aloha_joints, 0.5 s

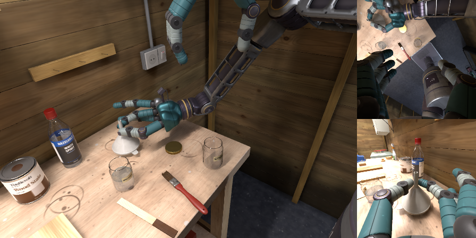R joints 27 77 14 79 83 55 -74, 876 1 109, 51 86 -7, 86 -51 0, 12, tips 0 -23 231, 37 124 232, 0 17 234, -37 125 232. L joints -45 31 -10 97 -12 65 92, 561 -127 435, 0 0 -100, -65 -76 0, 144, tips 0 88 232, 37 -85 234, 0 -85 234, -37 -85 234. Torso joints 243. Camera 244 362 604, 56 -60 -56, -76 -65 -7
[-0.782, 0.546, -0.178, 1.688, -0.215, 1.130, 1.601, 0.72, 0.000, 0.088, 0.232, 0.037, -0.085, 0.234, 0.000, -0.085, 0.234, -0.037, -0.085, 0.234, 0.476, 1.352, 0.237, 1.374, 1.451, 0.967, -1.295, 0.06, 0.000, -0.023, 0.231, 0.037, 0.124, 0.232, 0.000, 0.017, 0.234, -0.037, 0.125, 0.232, 0.243]

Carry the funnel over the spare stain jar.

[-0.782, 0.546, -0.178, 1.689, -0.215, 1.128, 1.602, 0.72, 0.000, 0.088, 0.232, 0.037, -0.086, 0.234, 0.000, -0.085, 0.234, -0.037, -0.085, 0.234, 0.466, 1.280, 0.246, 1.438, 1.467, 0.955, -1.287, 0.00, 0.000, -0.012, 0.227, 0.037, 0.124, 0.232, 0.000, 0.000, 0.227, -0.037, 0.125, 0.233, 0.244]
